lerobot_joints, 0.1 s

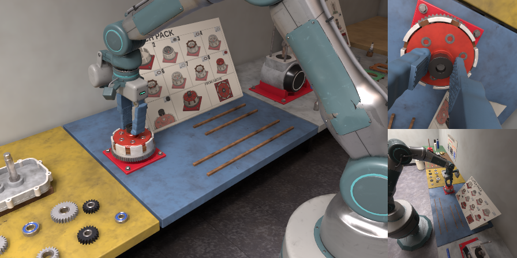R joints -12 32 90 -1 52 101, 633 120 95, 9 0 -100, 100 3 9, 30. Torso joints 45. Base. Camera -58 589 584, 59 -62 -52, -72 -69 1
{"j1.pos": -11.6, "j2.pos": 32.3, "j3.pos": 90.2, "j4.pos": -1.1, "j5.pos": 51.9, "j6.pos": 100.7, "grip.pos": 34, "t1.pos": 44.8, "forward.pos": 0.0, "left.pos": 0.0, "turn_left.pos": 0.0}

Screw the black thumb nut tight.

{"j1.pos": -12.0, "j2.pos": 32.5, "j3.pos": 89.8, "j4.pos": -4.4, "j5.pos": 53.5, "j6.pos": 133.9, "grip.pos": 24, "t1.pos": 44.8, "forward.pos": 0.0, "left.pos": -0.1, "turn_left.pos": 0.0}
